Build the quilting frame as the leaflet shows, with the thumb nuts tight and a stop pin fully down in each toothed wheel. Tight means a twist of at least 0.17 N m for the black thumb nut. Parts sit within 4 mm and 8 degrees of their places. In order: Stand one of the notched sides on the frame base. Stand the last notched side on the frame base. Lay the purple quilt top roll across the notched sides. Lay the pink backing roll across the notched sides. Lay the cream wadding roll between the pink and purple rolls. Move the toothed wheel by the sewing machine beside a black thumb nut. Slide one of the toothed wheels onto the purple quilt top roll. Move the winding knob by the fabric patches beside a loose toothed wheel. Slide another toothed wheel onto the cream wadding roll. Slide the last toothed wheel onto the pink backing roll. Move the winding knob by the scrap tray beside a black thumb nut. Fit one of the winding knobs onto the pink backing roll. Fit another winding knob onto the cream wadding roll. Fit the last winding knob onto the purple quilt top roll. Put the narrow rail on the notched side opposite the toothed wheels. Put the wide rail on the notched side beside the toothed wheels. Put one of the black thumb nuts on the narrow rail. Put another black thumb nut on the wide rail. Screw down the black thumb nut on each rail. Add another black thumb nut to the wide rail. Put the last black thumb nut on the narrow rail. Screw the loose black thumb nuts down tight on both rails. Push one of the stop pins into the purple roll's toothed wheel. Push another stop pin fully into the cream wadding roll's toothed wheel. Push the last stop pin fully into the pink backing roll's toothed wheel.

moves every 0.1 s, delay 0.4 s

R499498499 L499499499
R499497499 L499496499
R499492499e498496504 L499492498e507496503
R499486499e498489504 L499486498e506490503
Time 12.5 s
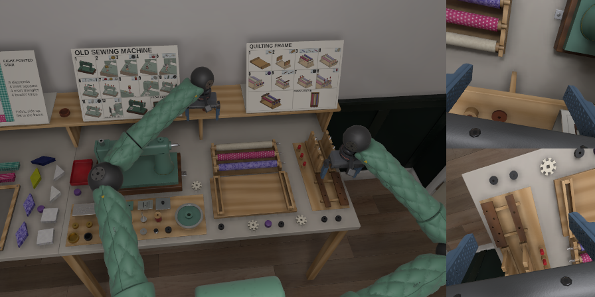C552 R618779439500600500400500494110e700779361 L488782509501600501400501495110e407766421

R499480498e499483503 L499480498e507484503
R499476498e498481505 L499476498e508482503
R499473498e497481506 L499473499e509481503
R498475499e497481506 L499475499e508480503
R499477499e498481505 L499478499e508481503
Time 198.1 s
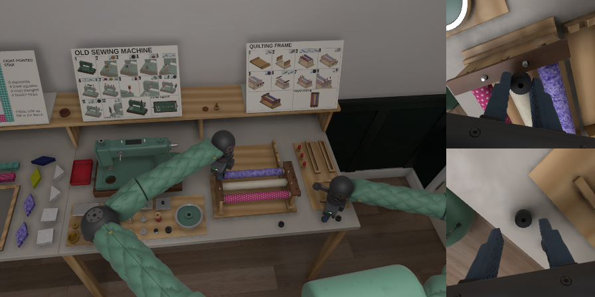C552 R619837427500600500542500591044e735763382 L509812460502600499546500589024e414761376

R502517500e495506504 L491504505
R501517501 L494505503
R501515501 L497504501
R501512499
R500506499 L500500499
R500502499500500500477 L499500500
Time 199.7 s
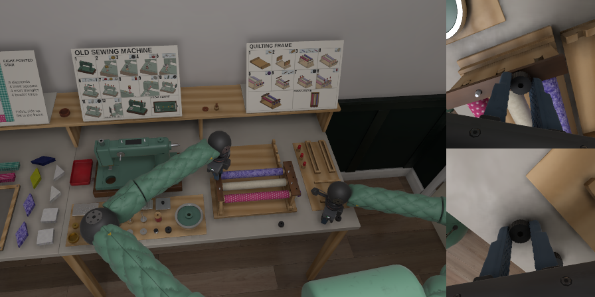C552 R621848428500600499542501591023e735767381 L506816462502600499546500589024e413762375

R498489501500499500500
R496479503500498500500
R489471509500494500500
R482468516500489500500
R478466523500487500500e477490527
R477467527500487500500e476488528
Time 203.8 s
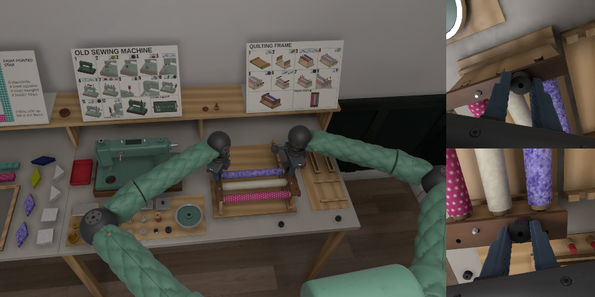C552 R582814468501600499478501598023e696754415 L506816462502600499546500589024e413763374

R502501498
R501502498
R501502499
hold
hold
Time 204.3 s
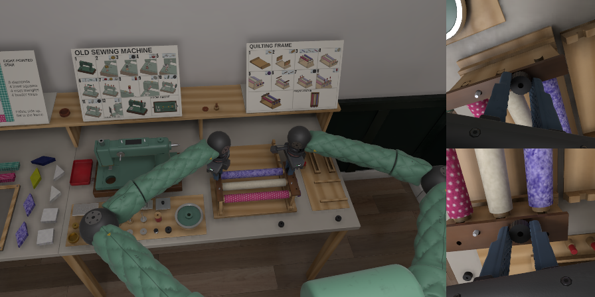C552 R582814467501600499478501598023e696754415 L506816462502600499546500589024e413763374

R502496499
R504490499
R507487500
R510489500
R507494500
R503497500
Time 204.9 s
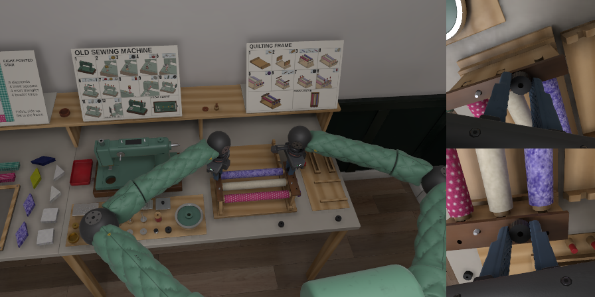C552 R582814467501600499478501598023e696754415 L506816462502600499546500589024e413763374

hold
hold
hold
R495502499501500500500
R490506499
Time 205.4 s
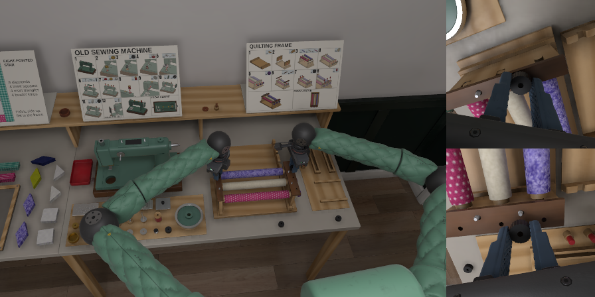C552 R585810468501600499478501598023e698752414 L506816462502600499546500589024e413763374

R491508499
R495506500
R499504500
hold
R501500499
R500500500
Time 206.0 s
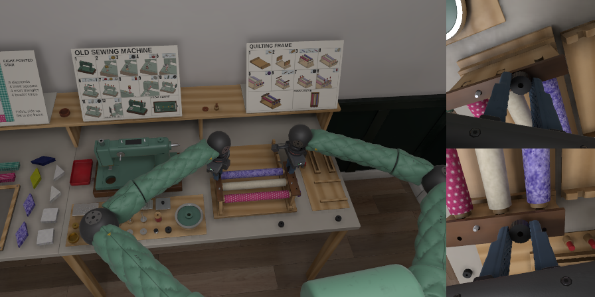C552 R582813468501600500478501598023e696754415 L506816462502600499546500589024e413763374

R500500499
R500501498
hold
hold
R501502499
R501503499
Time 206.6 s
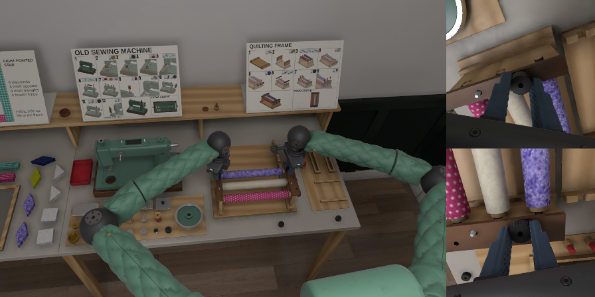C552 R582814468501600500478500598023e695754415 L505816462502600499546500589024e413763374

hold
hold
R501497499
R503492499
R507489501
R510490501
R507494500
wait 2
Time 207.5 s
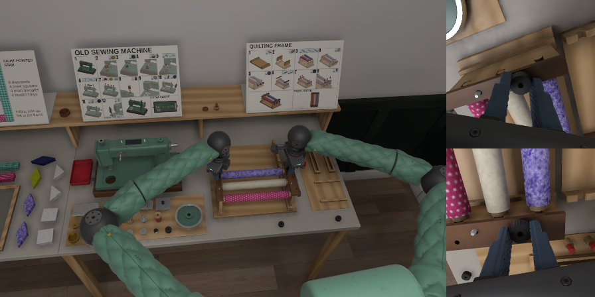C552 R582813468501600500478500598023e696754415 L506816462502600499546500589024e413763374

R496501498
R493503497
R494505497
R497504498
R499503498
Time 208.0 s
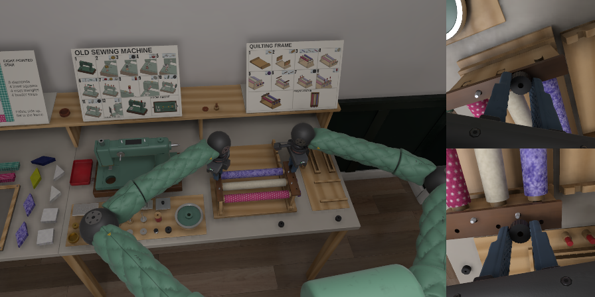C552 R585811469501600500478501598023e698753414 L506816462502600499546500589024e413763374

R500501499
R500500499
R500500499
R499500498
hold
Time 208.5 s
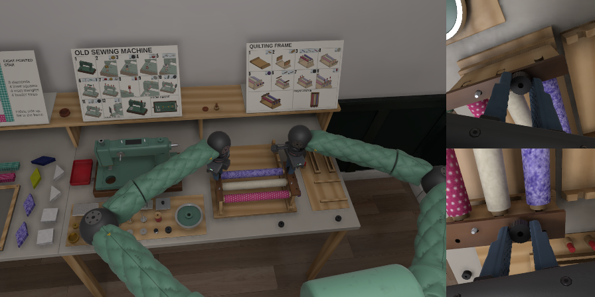C552 R582814468501600500478501598023e696754415 L506816462502600499546500589024e413763374

R500499498
R501500498
R501501498
R501502499
R501502499
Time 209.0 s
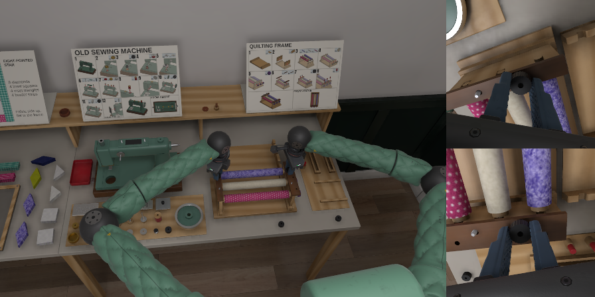C552 R582814468501600500478500598023e696755415 L506816462502600499546500589024e413763374

hold
hold
hold
R501498499500521500500 L500499500499522501500e505497506
R501498499500542500500e496502502 L500499500500545501500
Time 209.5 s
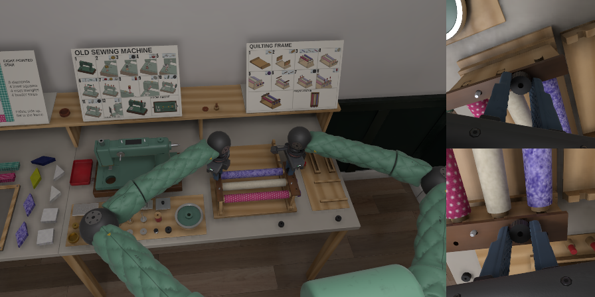C552 R582815468501600500478500598023e696755415 L506816462502600499546500589024e413763374

R501498499500549500500 L500499499500553500500
R500498499500550500500 L499499499500555500500
R500498499500551500500 L499499499500554501500
R500498499500551500500 L500499499501554501500
R501498499500551500500 L500499499501556500500e504495505
